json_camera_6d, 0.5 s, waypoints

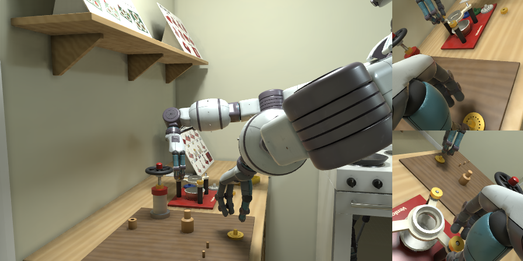R -73 182 1365, 1 99 12, 7 11 -99, 32, tips 21 32 153, 34 85 154, 9 84 154. L 120 253 1000, 0 99 11, 59 9 -80, 40, tips 21 -28 153, 34 -88 154, 9 -88 154. Base. Camera 457, -1 -99 -12
{"right": {"position": [-0.073, 0.182, 1.365], "rotation": [0.997, -0.018, 0.071, 0.072, 0.114, -0.991], "gripper": 0.032, "thumb": [0.021, 0.032, 0.153], "index": [0.034, 0.085, 0.154], "middle": [0.009, 0.084, 0.154]}, "left": {"position": [0.120, 0.253, 1.000], "rotation": [0.806, -0.066, 0.588, 0.592, 0.089, -0.801], "gripper": 0.040, "thumb": [0.021, -0.028, 0.153], "index": [0.034, -0.088, 0.154], "middle": [0.009, -0.088, 0.154]}, "base": [0.000, 0.000, 0.000]}

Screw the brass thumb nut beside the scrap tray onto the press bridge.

{"right": {"position": [-0.073, 0.182, 1.364], "rotation": [0.997, -0.018, 0.070, 0.072, 0.115, -0.991], "gripper": 0.025, "thumb": [0.021, 0.035, 0.153], "index": [0.034, 0.080, 0.154], "middle": [0.009, 0.080, 0.154]}, "left": {"position": [0.120, 0.253, 1.000], "rotation": [0.806, -0.066, 0.588, 0.592, 0.089, -0.801], "gripper": 0.040, "thumb": [0.021, -0.028, 0.153], "index": [0.034, -0.087, 0.154], "middle": [0.009, -0.088, 0.154]}, "base": [0.000, 0.000, 0.000]}
